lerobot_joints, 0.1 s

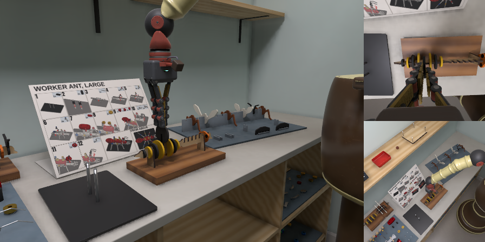R joints -65 35 34 66 0 45 45, 315 616 160, 0 0 -100, 36 -93 0, 5. Torso joints 352. Base. Camera -431 849 338, 90 -36 -23, -37 -93 0
{"j1.pos": -65.3, "j2.pos": 35.0, "j3.pos": 34.3, "j4.pos": 66.0, "j5.pos": -0.3, "j6.pos": 44.5, "j7.pos": 44.5, "grip.pos": 4, "t1.pos": 352.3, "forward.pos": 0.0, "left.pos": 0.0, "turn_left.pos": 0.0}

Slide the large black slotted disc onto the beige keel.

{"j1.pos": -65.2, "j2.pos": 35.2, "j3.pos": 34.3, "j4.pos": 65.9, "j5.pos": -0.4, "j6.pos": 44.4, "j7.pos": 44.6, "grip.pos": 0, "t1.pos": 352.3, "forward.pos": 0.0, "left.pos": 0.1, "turn_left.pos": 0.0}
